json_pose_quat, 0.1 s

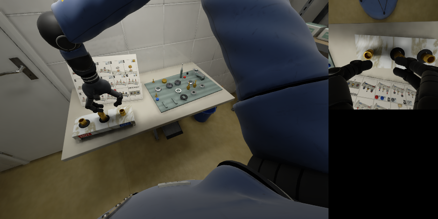R 593 148 139, 2 -2 -100, -4 100 -2, 52, tips 0 -38 162, 15 37 163, -15 37 163. Base. Camera 130 -23 591, 62 -18 -77, -28 -96 0
{"arm": {"position": [0.593, 0.148, 0.139], "rotation": [0.012, -0.020, 1.000, -0.011], "gripper": 0.052, "thumb": [0.000, -0.038, 0.162], "index": [0.015, 0.037, 0.163], "middle": [-0.015, 0.037, 0.163]}, "base": [0.000, 0.000, 0.000]}

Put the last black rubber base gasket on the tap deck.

{"arm": {"position": [0.604, 0.083, 0.129], "rotation": [0.008, -0.009, 1.000, -0.009], "middle": [-0.015, 0.036, 0.163]}}
